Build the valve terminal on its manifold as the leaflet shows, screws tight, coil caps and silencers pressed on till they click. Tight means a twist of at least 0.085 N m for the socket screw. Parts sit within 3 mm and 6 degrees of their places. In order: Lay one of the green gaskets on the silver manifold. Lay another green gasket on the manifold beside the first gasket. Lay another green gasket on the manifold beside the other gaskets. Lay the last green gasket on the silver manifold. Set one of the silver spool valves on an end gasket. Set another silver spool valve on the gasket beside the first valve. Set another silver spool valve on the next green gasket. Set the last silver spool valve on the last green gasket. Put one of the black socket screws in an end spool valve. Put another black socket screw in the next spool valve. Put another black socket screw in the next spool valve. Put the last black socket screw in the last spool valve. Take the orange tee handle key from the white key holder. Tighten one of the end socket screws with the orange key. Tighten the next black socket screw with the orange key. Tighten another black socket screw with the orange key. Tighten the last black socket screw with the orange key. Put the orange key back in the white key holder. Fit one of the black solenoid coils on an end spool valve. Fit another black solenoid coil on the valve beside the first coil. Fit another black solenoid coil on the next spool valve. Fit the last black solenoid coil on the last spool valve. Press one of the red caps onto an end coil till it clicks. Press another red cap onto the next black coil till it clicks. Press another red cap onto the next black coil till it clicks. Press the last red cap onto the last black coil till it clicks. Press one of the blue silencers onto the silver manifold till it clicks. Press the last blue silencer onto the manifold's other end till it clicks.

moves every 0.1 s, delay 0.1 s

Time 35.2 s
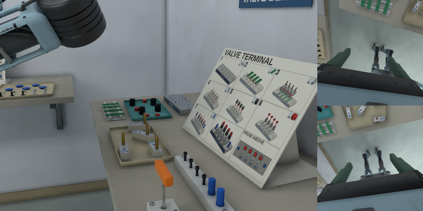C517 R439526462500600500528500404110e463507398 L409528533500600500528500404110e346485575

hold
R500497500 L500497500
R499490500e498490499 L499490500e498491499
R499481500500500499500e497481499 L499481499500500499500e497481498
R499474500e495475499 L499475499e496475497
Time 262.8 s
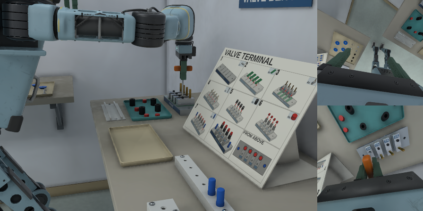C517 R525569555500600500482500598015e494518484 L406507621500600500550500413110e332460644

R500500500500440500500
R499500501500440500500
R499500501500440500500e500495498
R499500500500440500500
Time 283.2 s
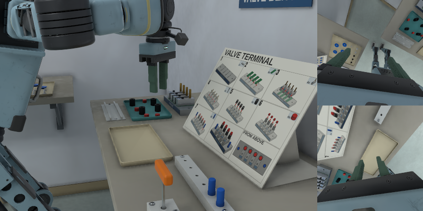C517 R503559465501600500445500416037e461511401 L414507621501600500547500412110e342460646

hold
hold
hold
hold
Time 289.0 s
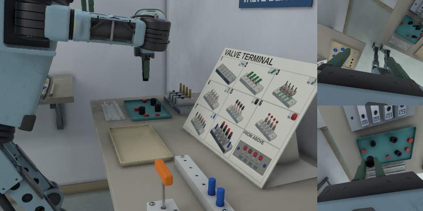C517 R492571577499600500525500403023e498522500 L424507621500600500544500410110e352459648

R557498515
R552498513
R546500511
R533506507
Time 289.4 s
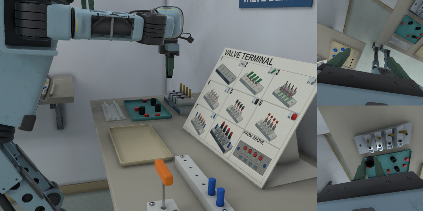C517 R515570583499600500525500403023e494519509 L424507621500600500544500410110e352459648

R520511503
R509509501
hold
hold
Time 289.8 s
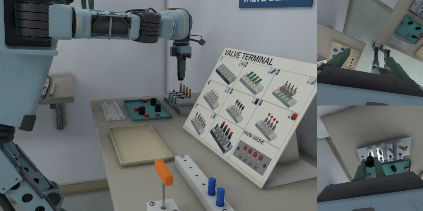C517 R525573584499600500525500403023e491518515 L424507621500600500544500410110e352459648

hold
hold
R500504499
R500506499499500501500
R500507500
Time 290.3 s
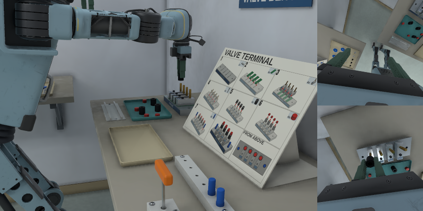C517 R525574584500600500526500403023e491519515 L424507621500600500544500410110e352459648

R500506501
R500507500
R500506499
R500504499
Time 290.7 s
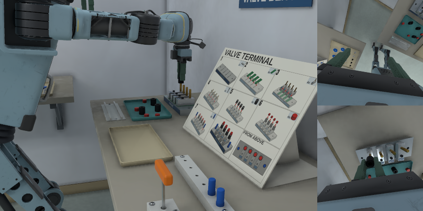C517 R525577584499600499525500403023e490520516 L424507621500600500544500410110e352460648

hold
hold
hold
R500506500
R500513500
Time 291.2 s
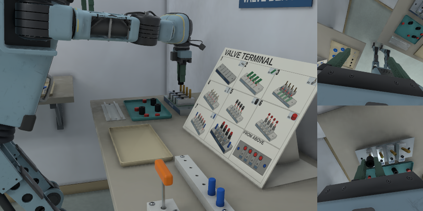C517 R525578584499600500526500403023e490521516 L424507621500600500544500410110e352460648

R500516500
R500515501
R500511500
R500507500
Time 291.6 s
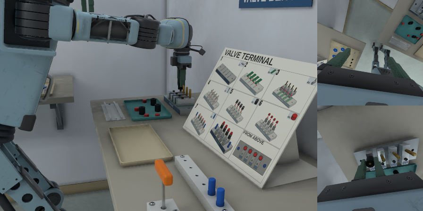C517 R525584584499600499526500403023e489523517 L424507621500600500544500410110e352460648

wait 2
R500501500
hold
R500501500500500500515
R500501500500500500508
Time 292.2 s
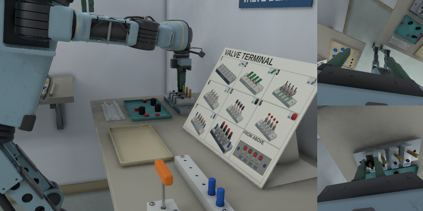C517 R525585584499600499526500403023e489524517 L424507621500600500544500410110e352459648

hold
hold
hold
hold
R497484499
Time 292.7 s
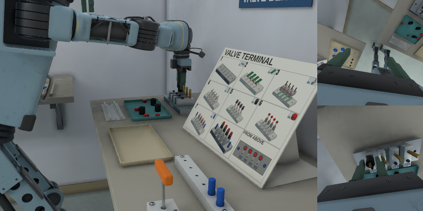C517 R525586584499600499526500403031e489524517 L424507621500600500544500410110e352460648

R492471497500500500503
R480474492
R468487487500500500500
R462494485
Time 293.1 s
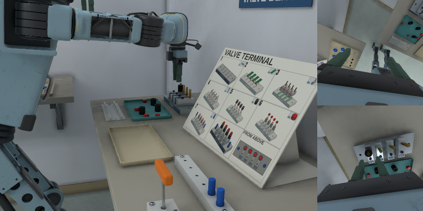C517 R519577582500600500526500403034e493521511 L424507621500600500544500410110e352459648

R457500482500500500500
R454509481500500500503
R462521485
R474529491
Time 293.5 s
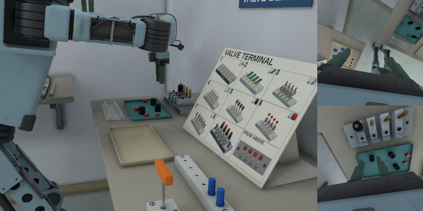C517 R501578575501600500526500403037e498524499 L424507621500600500544500410110e352460649

R486530495
R495523498
R499513500
hold
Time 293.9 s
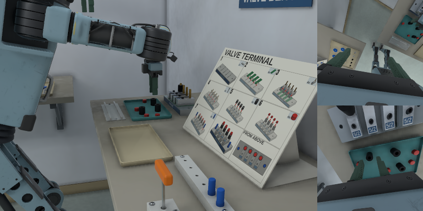C517 R496589573500600500526500403037e498530496 L424507621500600500544500410110e352460649

R500500500
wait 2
R501501500
R501508500
R500516501
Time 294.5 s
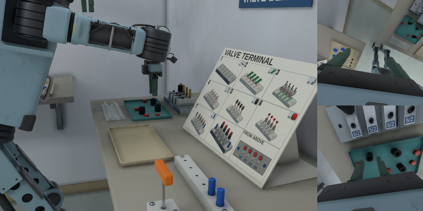C517 R496589573500600500526500403037e498531496 L424507621500600500544500410110e352459648

R500518501
R500516501
R500511501
R500506501
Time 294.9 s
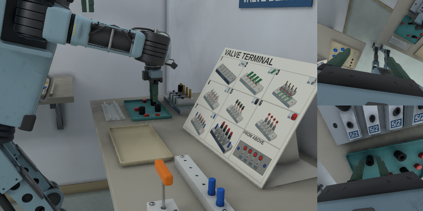C517 R496596573500600500526500403037e496534497 L424507621500600500544500410110e352460648

hold
hold
R500500500500500500477
hold
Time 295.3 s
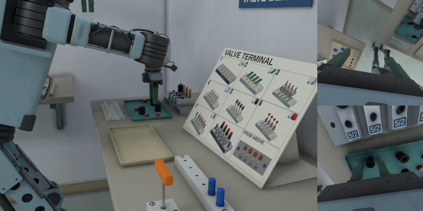C517 R496598574500600500526500403037e496535497 L424507621500600500544500410110e352459648

hold
hold
hold
hold
R500485500
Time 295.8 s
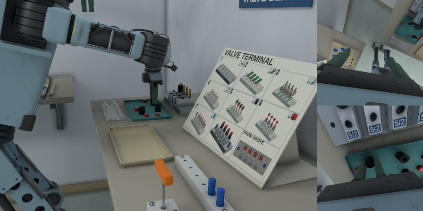C517 R496598574500600500526500403023e496535497 L424507621500600500544500410110e352460648

R500470500
R504456501
R509452501500502500500
R520456501500512500500
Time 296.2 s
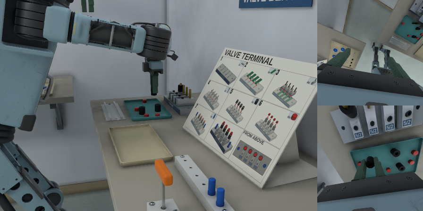C517 R498584574500600500525500403023e498529497 L424507621500600500544500410110e352460648

R531467501500523501500
R542480502500529501500
R548489502500531500500
R547496502500531499500
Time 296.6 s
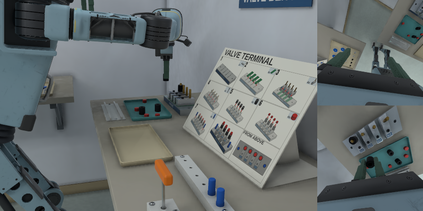C517 R512572574499600500491500400023e499521498 L424507621500600500544500410110e352459648

R543499503500528499500
R530506502500523499500
R516511501500517499500
R506510500500509499500
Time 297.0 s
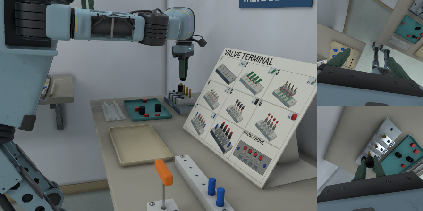C517 R527572575499600500454500411023e496519504 L424507621500600500544500410110e352459648

R502504500
hold
R500500500500500500500
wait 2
R499502500
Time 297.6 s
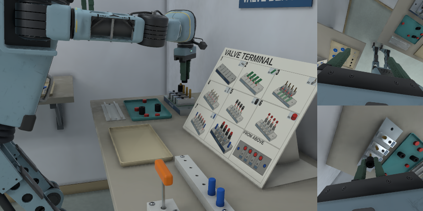C517 R528574575500600500450500413023e496520505 L424507621500600500544500410110e352459648

R499505500501500501500
R499507500
R499506500
R499506500
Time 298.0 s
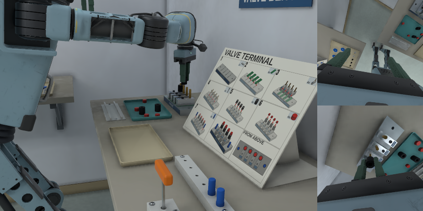C517 R528576575499600501450500413023e496521504 L424507621500600500544500410110e352460648

R500505500
R500503500
R500501500
hold
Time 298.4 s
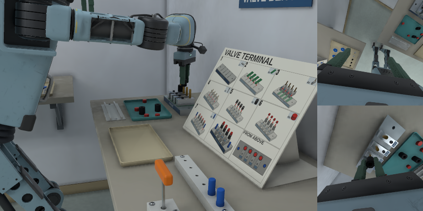C517 R528578575499600501450500413023e496522504 L424507621500600500544500410110e352460648

hold
R500507500
R500514500
R500516500
R500513500
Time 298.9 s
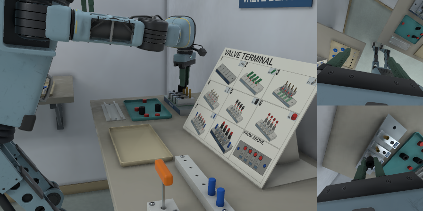C517 R528581575499600501450500413023e496524505 L424507621500600500544500410110e352460648

R500511500
R500508500
hold
R500501500
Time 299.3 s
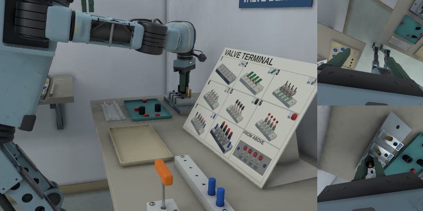C517 R528586575499600501450500413023e495526505 L424507621500600500544500410110e352460648

hold
hold
R500501500500500500515
R500501500500500500508
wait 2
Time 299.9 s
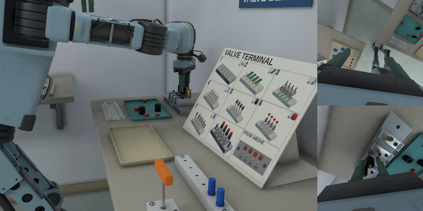C517 R528586575499600501450500413031e495526505 L424507621500600500544500410110e352460648

hold
hold
R499481500
R496465497500500500503
R486470488
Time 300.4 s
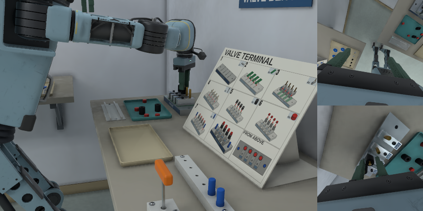C517 R528581575499600501450500413032e495525505 L424507621500600500544500410110e352460649

R474488476
R467496470e512509459
R461501466499501500500
R457509463499501500503
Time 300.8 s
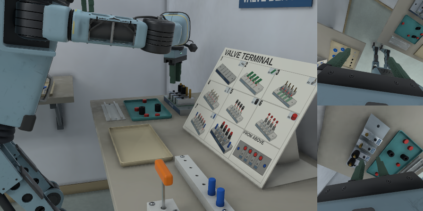C517 R516575565500600501450501414034e500524491 L424507621500600500544500410110e352460649

R462519467
R471528475
R483531486
R492527495
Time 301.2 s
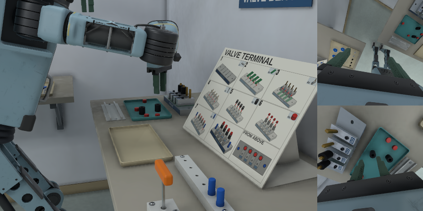C517 R502584552500600500449500414037e501530476 L424507621500600500544500410110e352460649

R498516500
hold
hold
hold
hold
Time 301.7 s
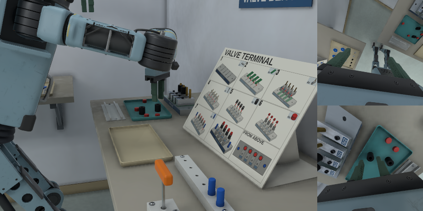C517 R501589552500600500449500414037e501533475 L424507621500600500544500410110e352460648

R500508499
R500515499
R500518499
R500515499
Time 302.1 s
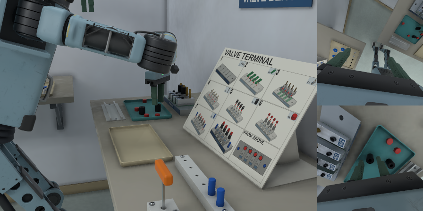C517 R501594552500600500449500414037e500535475 L424507621500600500544500410110e352460648

R499511499
R500506500500500499500
hold
hold
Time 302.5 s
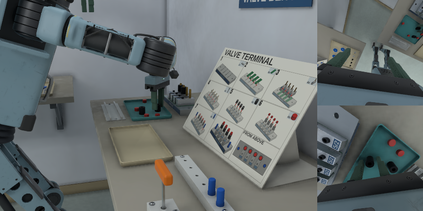C517 R500598552500600500449500414037e500537475 L424507621500600500544500410110e352460648

R500500500500500500477
hold
hold
hold
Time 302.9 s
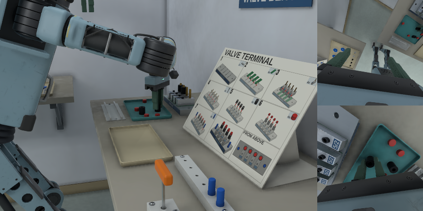C517 R500598552500600500449500414023e500537475 L424507621500600500544500410110e352460648

hold
hold
R500482500
R501463501
R507449504
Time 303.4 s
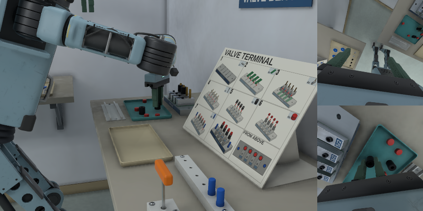C517 R501593552501600500449501414023e500536475 L424507621500600500544500410110e352460649

R516447507
R533456516
R546472524
R550486526
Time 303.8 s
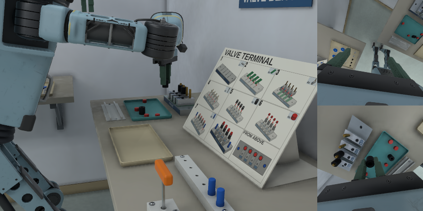C517 R511573557500600500449500414023e502526479 L424507621500600500544500410110e352460648

R547495524
R535505517
R523511510
R511510504
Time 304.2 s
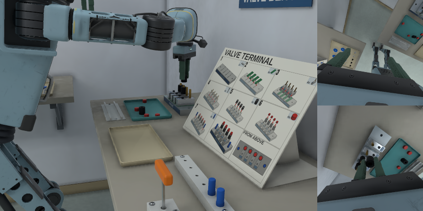C517 R528572565499600500449500414023e500521493 L424507621500600500544500410110e352460648

hold
R500501500
hold
hold
R501503500500500501500
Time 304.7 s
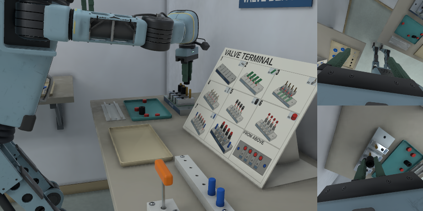C517 R530574566500600500449500414023e500522495 L424507621500600500544500410110e352460648

R501505500
R500506500
R500506500
R500506500
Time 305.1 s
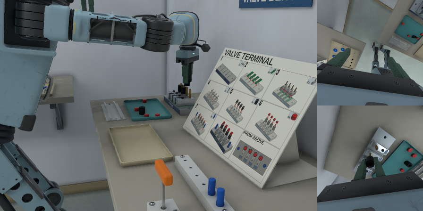C517 R530576566499600500449500414023e499523495 L424507621500600500544500410110e352460648

R500505501
R500504501
hold
R500500500
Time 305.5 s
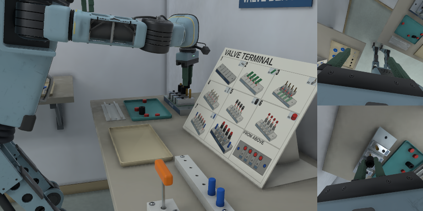C517 R530578566500600500449500414023e499524495 L424507621500600500544500410110e352460648

hold
R500501500
R500506500
R500513500
R500516500
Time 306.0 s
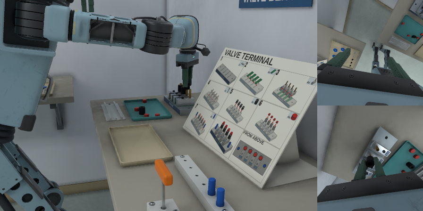C517 R530580566499600500449500414023e499524495 L424507621500600500544500410110e352460648

R499515500
R499511500
R500507500
R500504501
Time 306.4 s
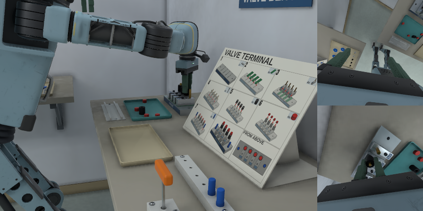C517 R530585566500600500449500414023e499527495 L424507621500600500544500410110e352460648

hold
R500501500
hold
R500501500500500501514
R500501500500500500508
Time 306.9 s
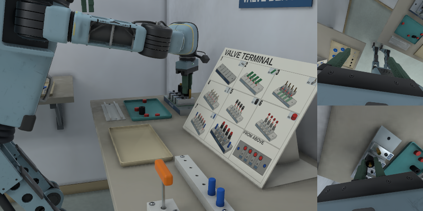C517 R530586566500600500449500414023e498528496 L424507621500600500544500410110e352460648

hold
hold
hold
hold
R498481500
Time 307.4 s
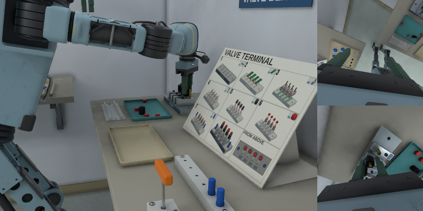C517 R530586566500600500449500414031e498528496 L424507621500600500544500410110e352460648

R494464497500500500505
R480468489
R463486481500500501497
R454495476
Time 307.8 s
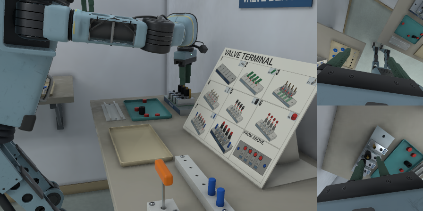C517 R526575564500600500449500414036e500523491 L424507621500600500544500410110e352460648

R449499473
R445504471499500500503
R444508470
R449515473
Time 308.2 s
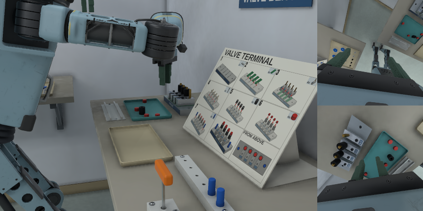C517 R505575553500600500449501414036e502526476 L424507621500600500544500410110e352460649

R459524478
R471530485
R485530492
R495523498500499500504
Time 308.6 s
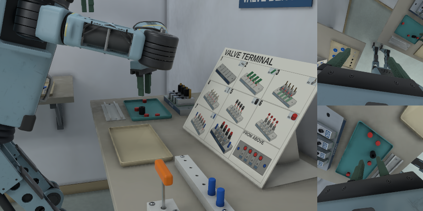C517 R487584544500600500449500414036e501532468 L424507621500600500544500410110e352460649

R499512499
R499503500500500500497
hold
hold
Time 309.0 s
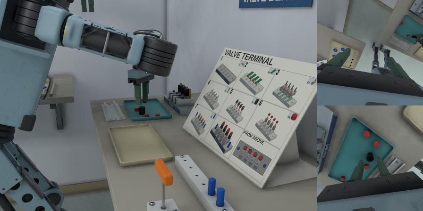C517 R486590543500600500450500413037e500536468 L424507621500600500544500410110e352460648

hold
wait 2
R501508501
R501515501
R500518500
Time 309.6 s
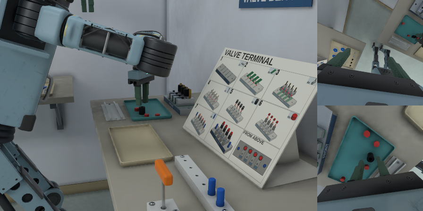C517 R486592544500600500450500414037e500536468 L424507621500600500544500410110e352460648

R499516500
R499511500
R500505499
R500502499
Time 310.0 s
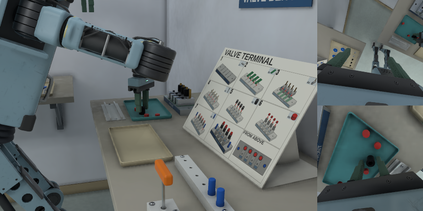C517 R486597544500600500450500414037e499539468 L424507621500600500544500410110e352460648

hold
R500500500500500500477
R500500500
hold
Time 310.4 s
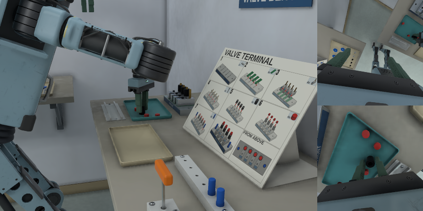C517 R486598543500600500450500414024e499539468 L424507621500600500544500410110e352460648

hold
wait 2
R500481499
R501462499
R508448503
